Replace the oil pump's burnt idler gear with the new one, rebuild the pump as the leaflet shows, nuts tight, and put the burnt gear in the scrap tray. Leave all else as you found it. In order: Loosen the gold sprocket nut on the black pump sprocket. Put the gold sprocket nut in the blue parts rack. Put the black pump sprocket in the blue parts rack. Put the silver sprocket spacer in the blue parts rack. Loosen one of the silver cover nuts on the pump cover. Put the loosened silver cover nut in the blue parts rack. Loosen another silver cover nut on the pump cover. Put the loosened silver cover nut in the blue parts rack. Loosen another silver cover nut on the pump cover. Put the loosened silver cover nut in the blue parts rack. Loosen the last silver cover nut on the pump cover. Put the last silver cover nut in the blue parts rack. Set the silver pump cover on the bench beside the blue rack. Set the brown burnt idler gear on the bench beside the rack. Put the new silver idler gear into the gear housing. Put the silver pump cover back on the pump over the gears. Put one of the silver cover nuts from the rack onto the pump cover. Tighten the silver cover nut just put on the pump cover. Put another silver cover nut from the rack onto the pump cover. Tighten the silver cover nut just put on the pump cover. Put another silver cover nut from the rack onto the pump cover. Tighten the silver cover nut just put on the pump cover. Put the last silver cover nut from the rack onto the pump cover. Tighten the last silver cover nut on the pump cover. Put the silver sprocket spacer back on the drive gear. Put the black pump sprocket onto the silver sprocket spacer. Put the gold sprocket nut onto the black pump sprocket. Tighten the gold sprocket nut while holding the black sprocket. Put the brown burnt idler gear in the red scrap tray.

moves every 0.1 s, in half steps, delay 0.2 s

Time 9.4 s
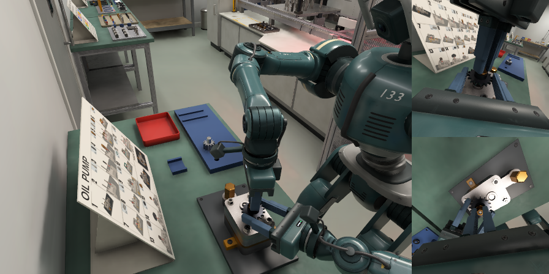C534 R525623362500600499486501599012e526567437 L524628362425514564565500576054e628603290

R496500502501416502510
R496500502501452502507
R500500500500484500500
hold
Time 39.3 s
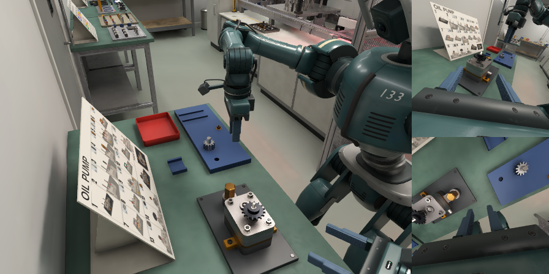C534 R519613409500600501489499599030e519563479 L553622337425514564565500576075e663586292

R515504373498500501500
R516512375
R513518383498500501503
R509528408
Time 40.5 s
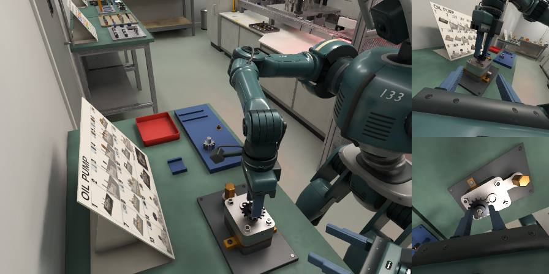C534 R525625363500600500489500599037e525569437 L553622337425514564565500576075e663586293

hold
hold
hold
hold
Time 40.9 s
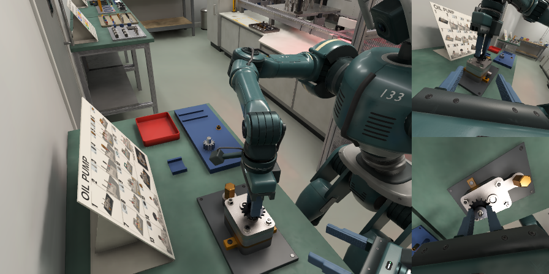C534 R525626362500600500489500599027e525570437 L553622337425514564565500576075e663586293

R499478503
R499456503
R498446508
R495448521
R484456554
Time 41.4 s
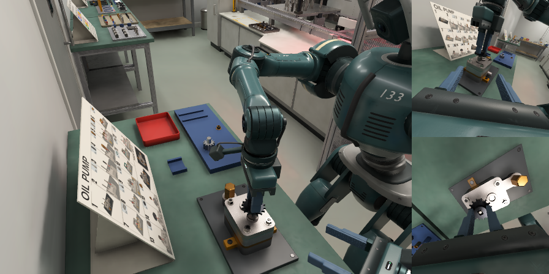C534 R524621363500600500489500599027e525567437 L553622337425514564565500576075e663586293

R474468590e473476588
R466480612e472484611
R464490622e477496620
R465496627e486502624
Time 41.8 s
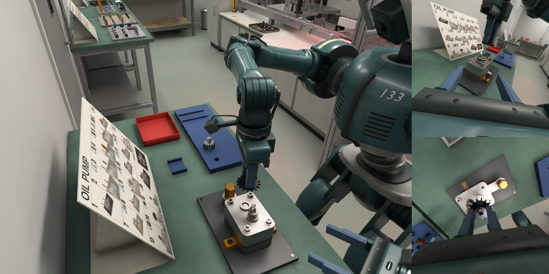C534 R521612375500600500489500599027e522562449 L553622337425514564565500576075e663586292

R463498628
R464504629
R464506629501500502500
R462512630
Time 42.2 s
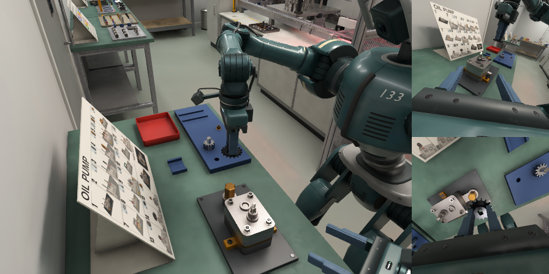C534 R514611402500600499489501599027e519562476 L553622337425514564565500576075e663586293

R463516628503500501500e533524610
R465524627e541526603
R465530627e547532598
R466542621e549536585
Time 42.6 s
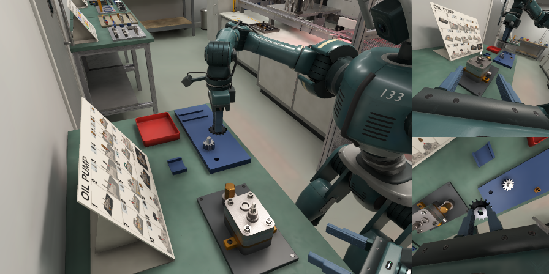C534 R506613430500600499489501599027e524568502 L553622337425514564565500576075e663586293

R468556616e552532574
R472574602503500501500
R476588586
R485592556
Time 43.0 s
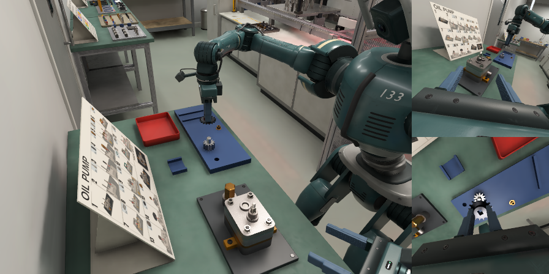C534 R499623457500600499489501599027e535575522 L553623337425514564565500576075e663586293

R492584527
R496562509
R499538503
R502522499
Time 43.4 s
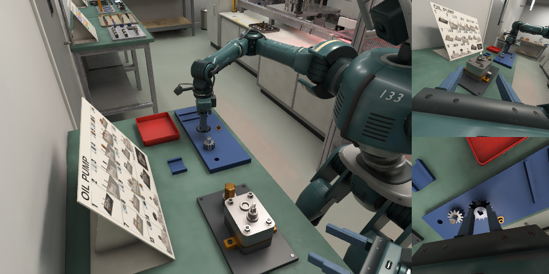C534 R495643470500600500489500599027e541582529 L553622337425514564565500576075e664586293

R501512497
R499506498
R500504500500500500510
hold
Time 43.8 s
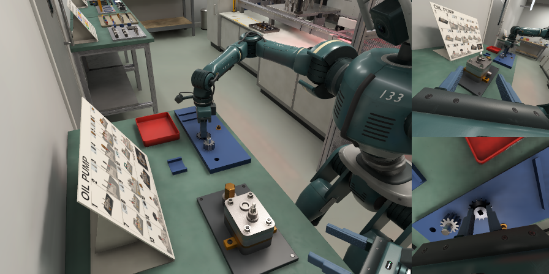C534 R495649470500600500489500599027e541583529 L553622337425514564565500576075e664586293

hold
hold
hold
hold
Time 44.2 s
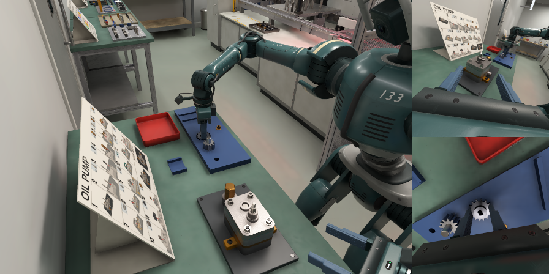C534 R495649470500600500489500599037e541583529 L553622337425514564565500576075e664586293

R500474500
R500446496
R505418479
R511402458e483466482
R520406432
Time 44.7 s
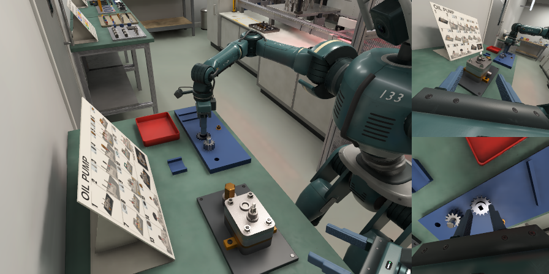C534 R496638468500600499489500599037e540581528 L553622337425514564565500576075e664586293

R527420408
R530440392499500498500
R532454384499500498497
R532464380
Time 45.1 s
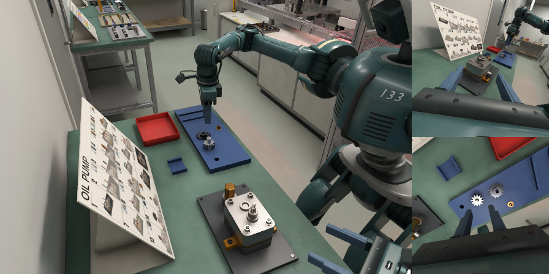C534 R500622453499600500488500599037e534575521 L553622337425514564565500576075e663586293

R533474377e458464402
R535482376497500499500
R536486378
R536492378
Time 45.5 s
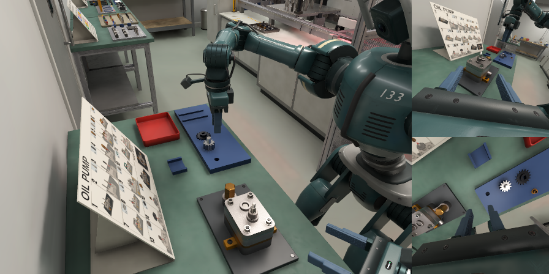C534 R508614423500600501489499599034e522566495 L553622337425514564565500576075e663586293

R535496376
R536498375e497486383
R536500378497500499497e507488384
R536506378e516498379
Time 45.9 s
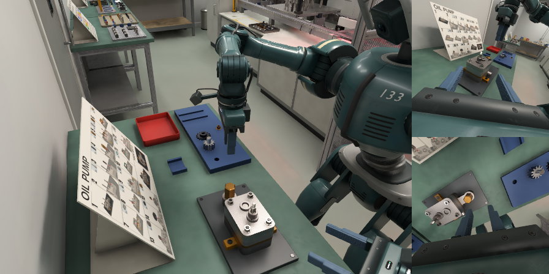C534 R515613399500600501489499599034e518564476 L553622337425514564565500576075e663586293

R533512381e525504384
R529520395
R523530417
R511546450
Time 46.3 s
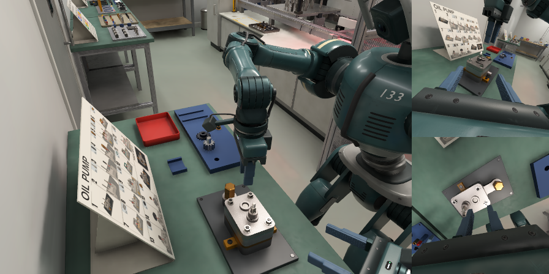C534 R522614372500600500489500599031e522563449 L553622337425514564565500576075e663586292

R501556481
R498554496
R498544501
R498530501500500500500
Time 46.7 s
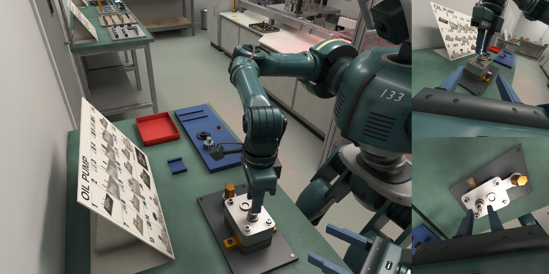C534 R525624363500600500489500599031e525568437 L553622337425514564565500576075e663586293

R498518501
R500510500
R500506500500500500481
hold
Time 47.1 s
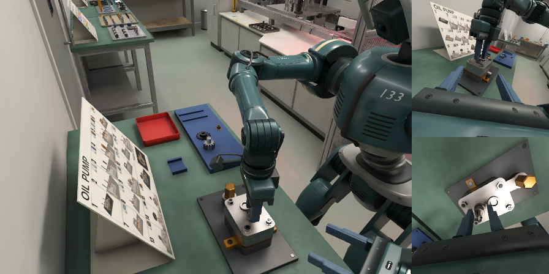C534 R525630363500600500489500599031e525571437 L553622337425514564565500576075e663586293

hold
R499500503
hold
hold
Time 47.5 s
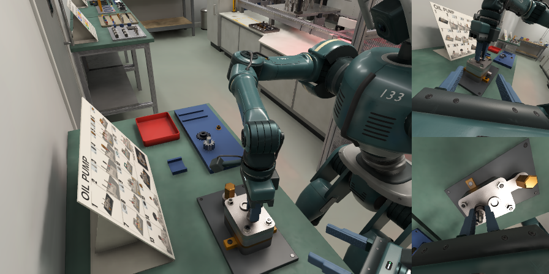C534 R525631362500600500489500599021e525572437 L553622337425514564565500576075e663586293

R499478503
R499456503
R499442503
R498440505
R495448523500508500500
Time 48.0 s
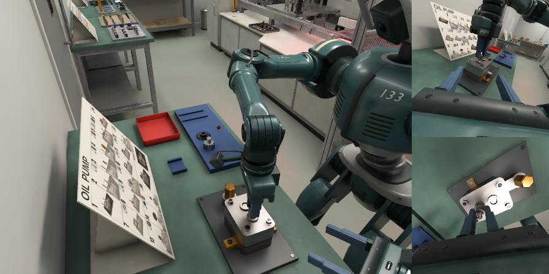C534 R525626362500600500489500599021e525570437 L553622337425514564565500576075e663586293

R493458550500520500500
R487472585500534500500
R482480613500546500500e474476610
R480488625501550497500e481480622
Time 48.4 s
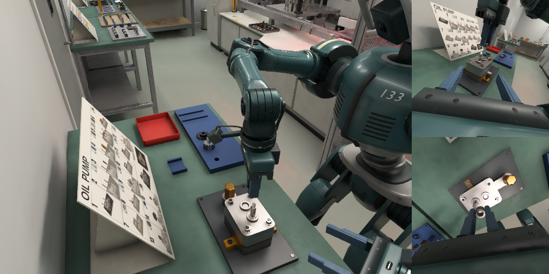C534 R524615368500600500496500600021e524564443 L553622337425514564565500576075e663586293

R480492630502552499500
R480498630502552499500
R480500630502554499500
R479502632502554499500
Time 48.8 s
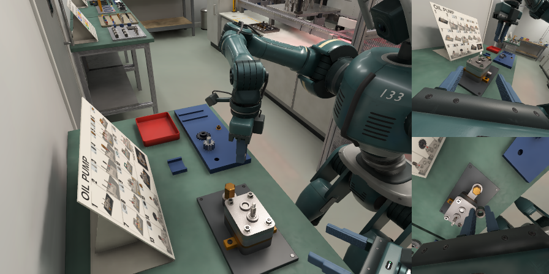C534 R520612395500600499533501594021e520560469 L553622337425514564565500576075e663586293

R479506632502552499500e533508626
R479508632502552499500
R479510632502554499500
R481516631502552499500
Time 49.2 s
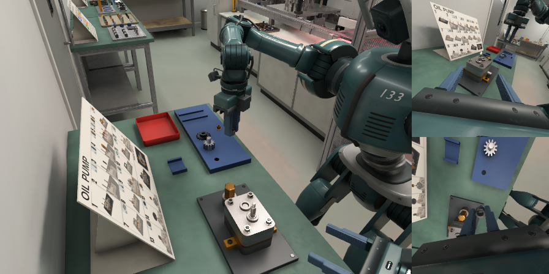C534 R516613424500600500567500574021e524561498 L553622337425514564565500576075e663586293

R481520631503552501500
R481524631503552501500
R480532630502550499500
R481544627502550499500
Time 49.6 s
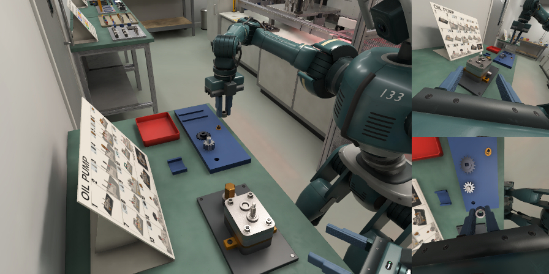C534 R512616452500600500591500541021e536570522 L553622337425514564565500576075e663586293

R482556622503548501500
R485572609503542501500
R487586592501536502500
R491590562501524502500
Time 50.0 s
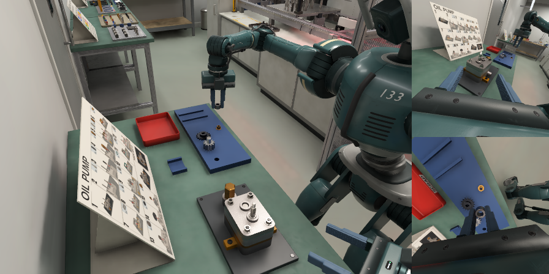C534 R508625479500600500600500505021e553581538 L553622337425514564565500576075e663586293

R495582532502512499500
R498562513
R499538503
R500522500
